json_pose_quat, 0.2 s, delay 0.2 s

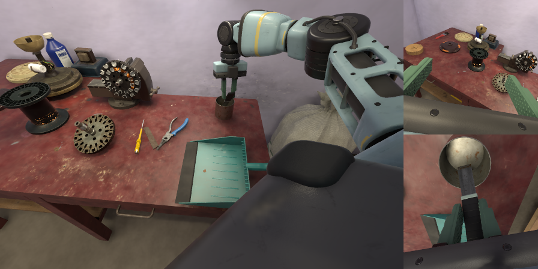R 562 -500 131, -19 12 -97, -51 -86 -1, 25. L 475 362 504, 93 -28 -26, -31 -94 -11, 110. Camera 185 -51 523, 53 -44 -73, -64 -77 0
{"right": {"position": [0.562, -0.500, 0.131], "rotation": [0.033, -0.958, 0.264, 0.111], "gripper": 0.025}, "left": {"position": [0.475, 0.362, 0.504], "rotation": [0.054, 0.777, -0.159, 0.607], "gripper": 0.110}}

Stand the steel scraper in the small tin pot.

{"right": {"position": [0.566, -0.502, 0.127], "rotation": [0.034, -0.958, 0.263, 0.109], "gripper": 0.015}, "left": {"position": [0.475, 0.362, 0.505], "rotation": [0.053, 0.776, -0.159, 0.607]}}
